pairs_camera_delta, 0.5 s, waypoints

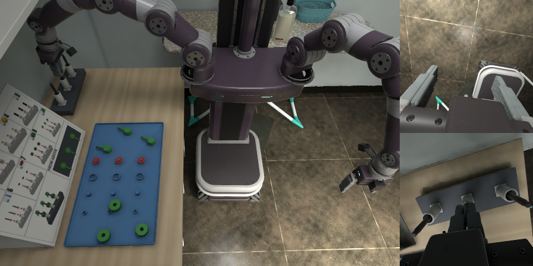R -565 -244 1050, -18 57 80, 7 -81 58, 9. L 552 192 920, -1 59 81, -100 -1 0, 94. Base. Camera 1633, 1 -59 -81

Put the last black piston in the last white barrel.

R: position x=+0 y=+5 z=+7 rotation rx=-0.3 ry=-0.1 rz=+0.0 grip=+21 | L: position x=+0 y=+0 z=+0 rotation rx=+0.0 ry=+0.1 rz=-0.1 | base forward=+0 left=+0 turn_left=+0.0
